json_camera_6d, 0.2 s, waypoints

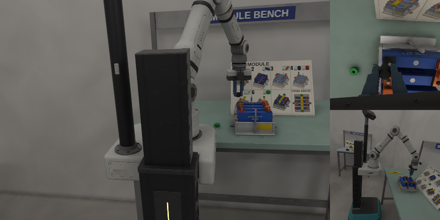R 362 -80 1425, 5 95 31, 100 -3 -6, 19. Base. Camera 532, -6 -95 -31
{"arm": {"position": [0.362, -0.080, 1.425], "rotation": [0.045, -0.313, 0.949, 0.998, -0.033, -0.059], "gripper": 0.019}, "base": [0.000, 0.000, 0.000]}

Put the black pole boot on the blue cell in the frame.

{"arm": {"position": [0.373, -0.077, 1.427], "rotation": [0.046, -0.313, 0.949, 0.997, -0.040, -0.061], "gripper": 0.000}, "base": [0.000, 0.000, 0.000]}
